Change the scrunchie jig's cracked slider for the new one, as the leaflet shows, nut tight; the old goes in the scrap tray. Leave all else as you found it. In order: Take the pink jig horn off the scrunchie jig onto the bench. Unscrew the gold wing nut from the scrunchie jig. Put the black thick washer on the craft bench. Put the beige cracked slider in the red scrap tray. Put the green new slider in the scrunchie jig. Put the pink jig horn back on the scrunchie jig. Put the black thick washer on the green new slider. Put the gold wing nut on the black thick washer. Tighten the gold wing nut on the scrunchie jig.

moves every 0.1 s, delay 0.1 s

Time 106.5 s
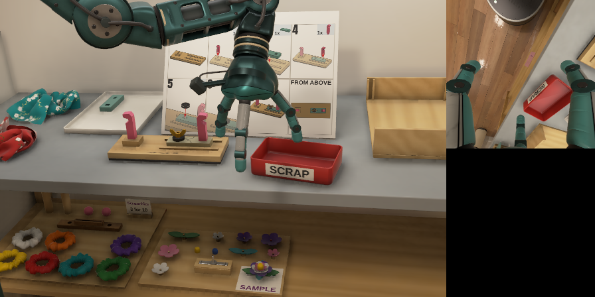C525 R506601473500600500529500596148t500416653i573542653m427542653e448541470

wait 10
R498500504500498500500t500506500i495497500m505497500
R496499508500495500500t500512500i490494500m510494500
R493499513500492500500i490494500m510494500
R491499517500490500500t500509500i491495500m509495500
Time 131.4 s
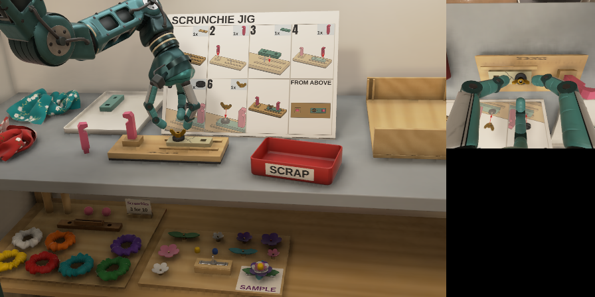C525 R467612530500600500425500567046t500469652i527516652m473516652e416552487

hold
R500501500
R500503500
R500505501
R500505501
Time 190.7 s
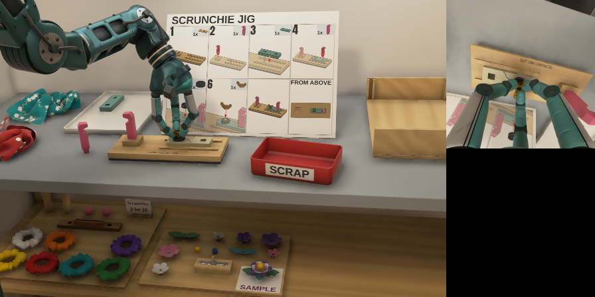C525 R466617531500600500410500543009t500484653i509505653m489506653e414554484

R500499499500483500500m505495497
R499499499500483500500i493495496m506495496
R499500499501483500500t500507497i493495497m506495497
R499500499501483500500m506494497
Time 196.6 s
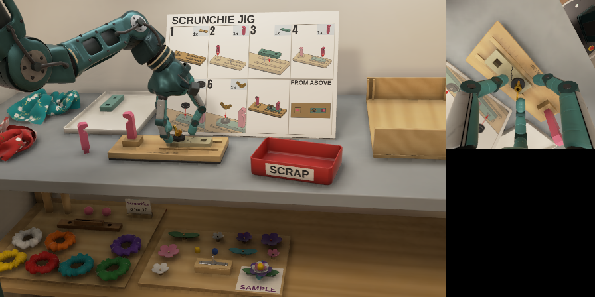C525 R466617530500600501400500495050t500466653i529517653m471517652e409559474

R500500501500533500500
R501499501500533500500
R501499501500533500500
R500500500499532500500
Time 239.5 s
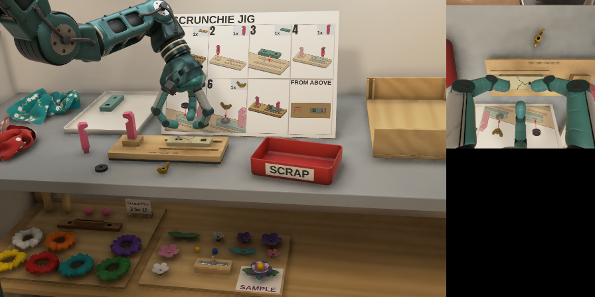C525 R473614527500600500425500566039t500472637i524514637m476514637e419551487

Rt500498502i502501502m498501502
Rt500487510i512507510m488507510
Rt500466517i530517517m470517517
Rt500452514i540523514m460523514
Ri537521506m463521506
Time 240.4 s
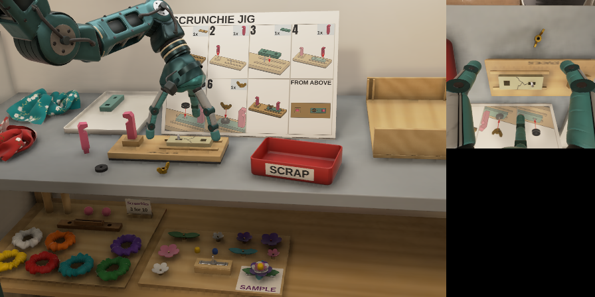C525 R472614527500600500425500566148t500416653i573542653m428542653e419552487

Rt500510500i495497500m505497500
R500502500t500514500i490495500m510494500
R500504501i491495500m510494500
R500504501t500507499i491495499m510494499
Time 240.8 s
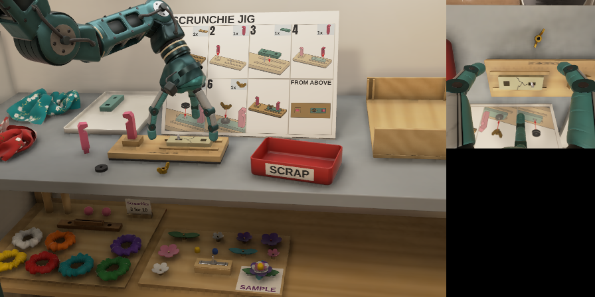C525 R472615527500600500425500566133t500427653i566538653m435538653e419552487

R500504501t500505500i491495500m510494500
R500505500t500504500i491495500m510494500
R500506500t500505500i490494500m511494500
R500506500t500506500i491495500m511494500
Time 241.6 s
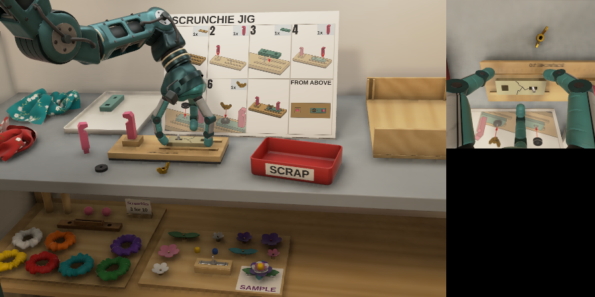C525 R472620527500600500425500566088t500442653i545526653m459524652e420551487

R499504500t500509500i490494500m504498500
R500503500t500510500i495497500m504498500
R500502500t500512500i495497500m503498500
Rt500512500i496498500
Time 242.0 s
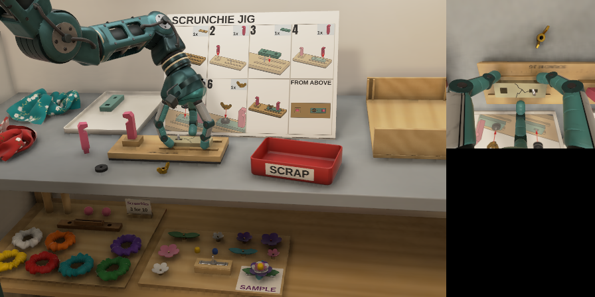C525 R472621527500600500425500566068t500453653i535520653m466520652e420551488

Rt500502499i494496498m505497499
Rt500501500i499499500m501500500
Rt500501500i499499500m501499500
R500501500t500507499i496497499m504498499
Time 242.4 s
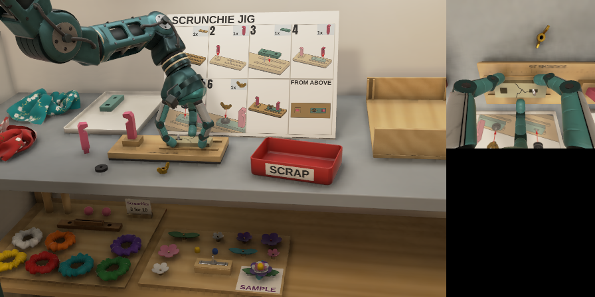C525 R472621527500600500425500566057t500459652i531518652m469518652e420551488

Rt500501500i501500500m499500500
R500501501t500502500
hold
R500502500
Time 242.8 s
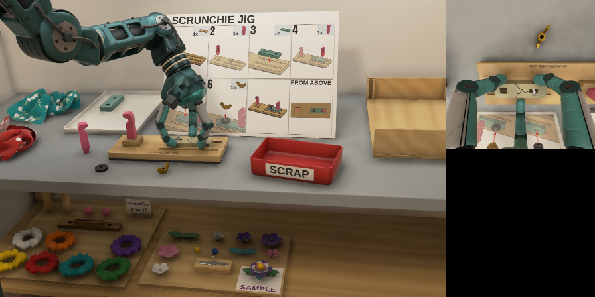C525 R472622528500600500425500566055t500463652i531518652m470518652e420551488

hold
R500500500
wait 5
Rt500501500i499500500
Rt500505500i496498500m504498500
hold
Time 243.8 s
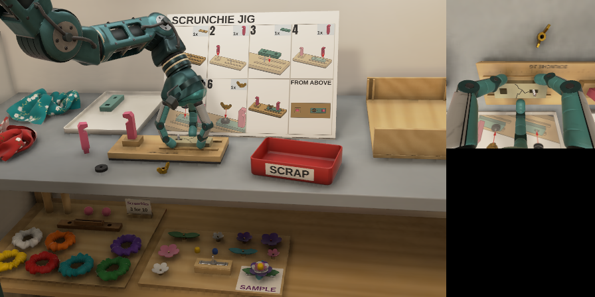C525 R472622528500600500425500566055t500464652i532518652m469518652e420551488

Rt500505500i496498500
Rt500505500i496498500m499500500
Rt500505500i501500500
Rt500505500
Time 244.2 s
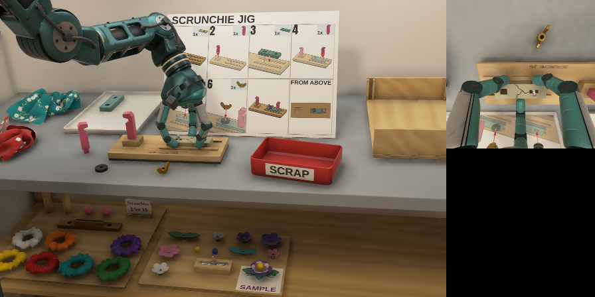C525 R472622527500600500425500566048t500469653i528516652m471517652e420551488

R500501501t500506500
Rt500506499
Rt500507499
R499501501500500500500t500507499
Rt500504499i497499500m502499500
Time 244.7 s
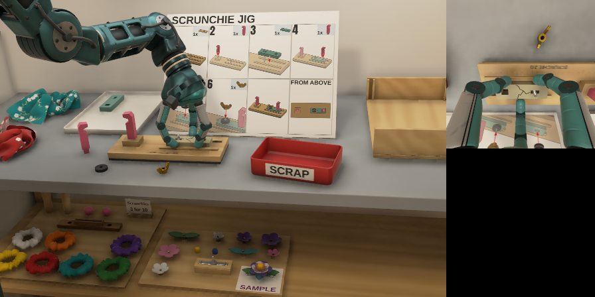C525 R473622527500600500425500566047t500472653i529517652m470517652e420551488

Rt500506497i493496498m507496498
Rt500507496i491495497m509495497
hold
Rt500507498i497498499
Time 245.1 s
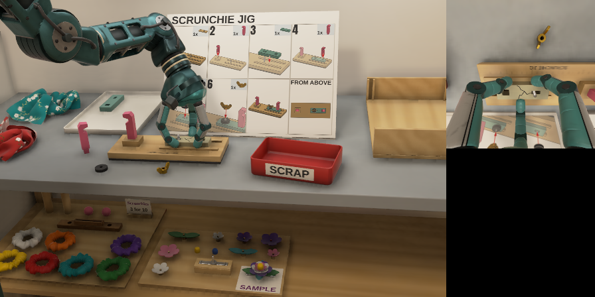C525 R472622527500600500425500566042t500474652i525514651m471517652e420551488

hold
Rt500506498
hold
R500501502
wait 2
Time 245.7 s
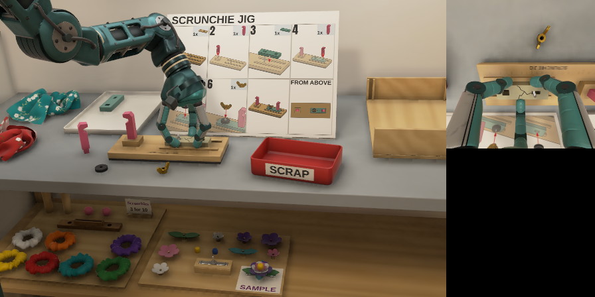C525 R472622527500600500425500566041t500474652i524514651m471517652e420551488

hold
R500500501m507495498
Rm507494498
R500499501m507494498
R500498501m507494498
R500497501i498498499m507494497
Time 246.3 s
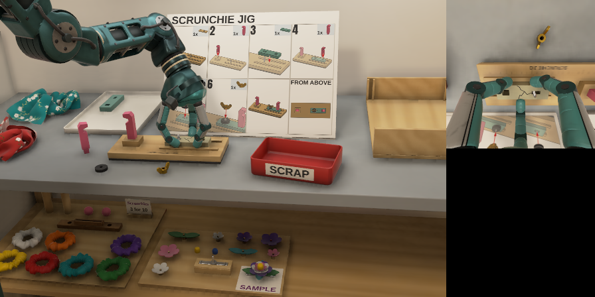C525 R472622527500600500425500566041t500474652i524514651m471517652e420551488

R501496501i498498499m507494497
R501495501i498498499m506494497
R500494501t500505499m505497500
R500494501t500504499i497498500m504498500
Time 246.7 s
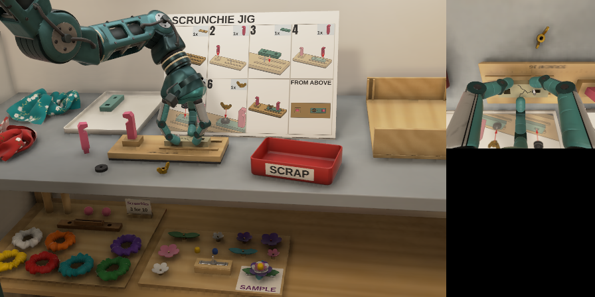C525 R472620527500600500425500566034t500478651i522513650m476514650e420551488

R500493500
R500494499t500504499i497498499m503498499
R500501500i497498499
Rt500503500m503499500
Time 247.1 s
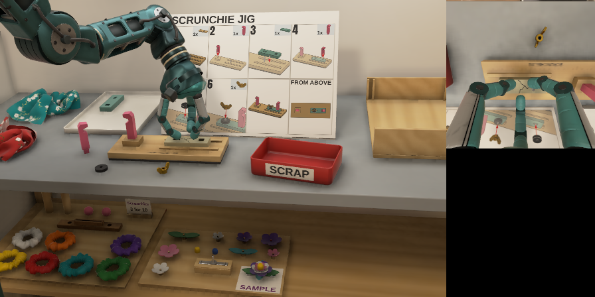C525 R472618527500600500425500566026t500482650i520511650m480512650e419551487

Rt500502500i498499500m502499500
Rt500502500i498499500m502499500
Rt500502500i498499500m502499500
R500500500t500497503i503502503m497502503
Rt500499503i501501503m499501503
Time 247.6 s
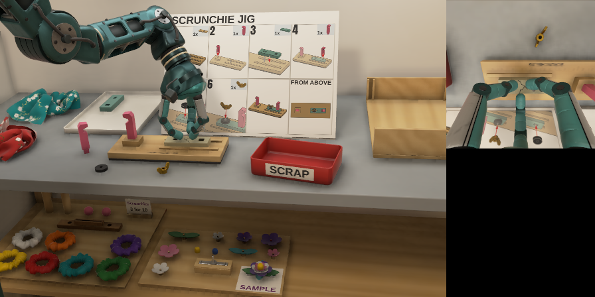C525 R472618527500600500425500566018t500486650i516509649m483510650e419551487

Rt500500502m500500502
Rt500504501i498499501m503498501
Rt500505500i496498500m504498500
Rt500505500i496498500m504498500
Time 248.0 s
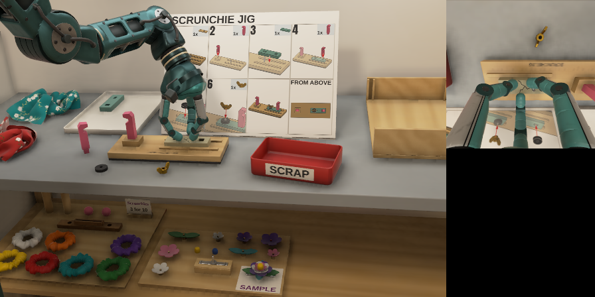C525 R472619527500600500425500566020t500486653i518510652m482510653e419551487

Rt500506500i496498500m505497500
Rt500505500i496498500
Rt500505500i496498500m505497500
Rt500504500i496497500m505497500
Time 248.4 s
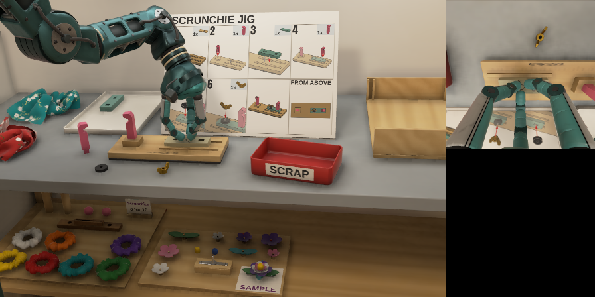C525 R472619527500600500425500566008t500493653i513508652m487507653e419551487

R500500500500499500500i496497500m505497500
R501499500500497500500i496497500m505497500
R502499500500495500500i495497499m506497499
R504499500500493500500i495497499m506497499
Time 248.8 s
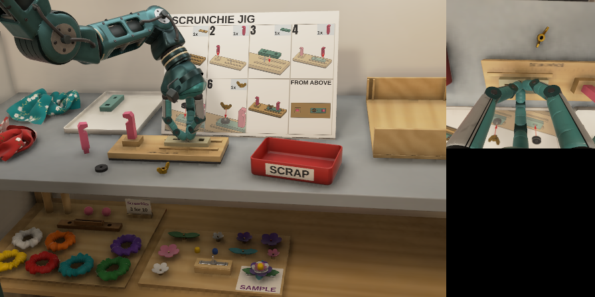C525 R473618528500600500423500564001t500495653i510506653m491505654e419551487

R505499500500490500500t500502499i498499499m504498498
R505498500500488500500t500506497i494496497m508496496
R505498501500487500500t500508495i491495494m511494493
R505498501500486500500t500508495i490494494
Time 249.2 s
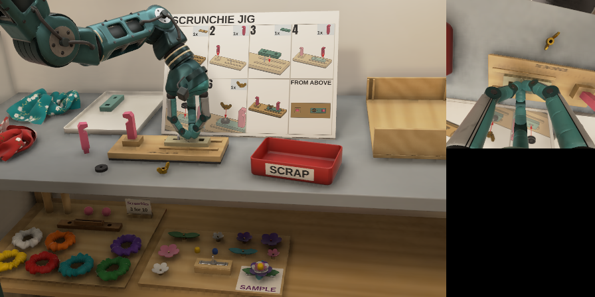C525 R475618528500600500414500551000t500494653i508505653m492504654e419552486

R506498500501486499500
R506498500501487499500t500508496
R505498500500488500500
R504498500500489500500
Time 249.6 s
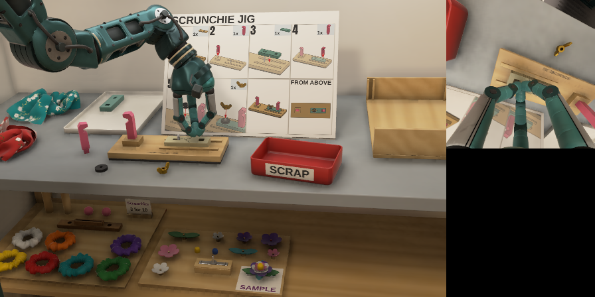C525 R477617528500600500405500532000t500494653i507504652m493504653e418553483

R503499500500491500500
R503499500500494500500
R502499500500497500500
hold
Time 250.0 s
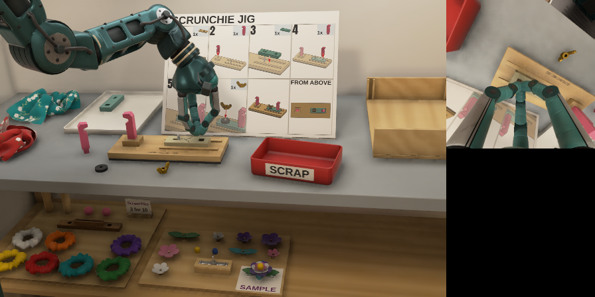C525 R479616528500600500402500520000t500494653i507504652m493504653e418554482

hold
Rt500504498i495497497m507496496
Rt500485505i512507505m489506504
Rt500453507i534519507m468518507
Rt500433502i557533502m446531502
Rt500444498i548528499m450529499
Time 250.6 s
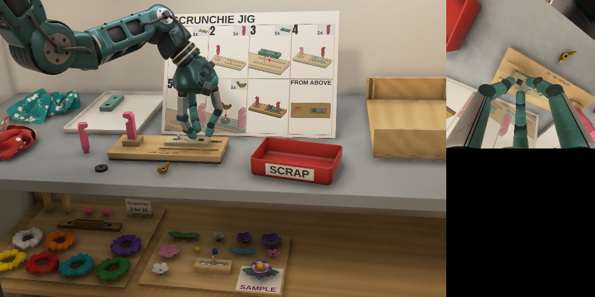C525 R479616528500600500402500520042t500467660i525515658m477514659e418554482

Rt500466494i532519495m465520495
Rt500482495i519511494m478513494
Rt500489496
Rm493504497
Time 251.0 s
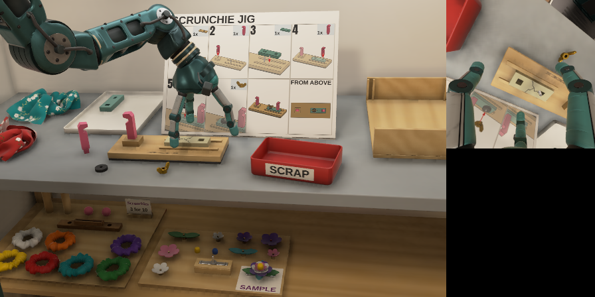C525 R479616528500600500402500520142t500419654i568539654m432540655e418554482

Rt500496499
hold
Rt500512500i496497500m504497500
R500500501t500514500i491495500m509495500
